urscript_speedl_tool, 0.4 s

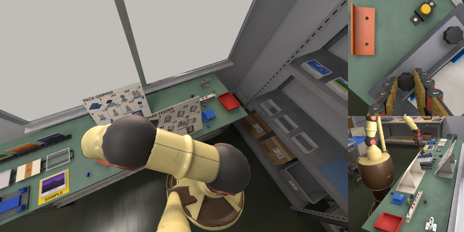R -383 826 183, -8 98 19, 31 -16 94, 26. Base. Camera 949, 0 88 48, 100 -1 0

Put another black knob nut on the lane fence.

speedl(in_tool([-0.004, -0.002, 0.006, 0.00, 0.00, 0.00]), a=5)
rq_move(223)
set_base([0.000, 0.000, 0.000])
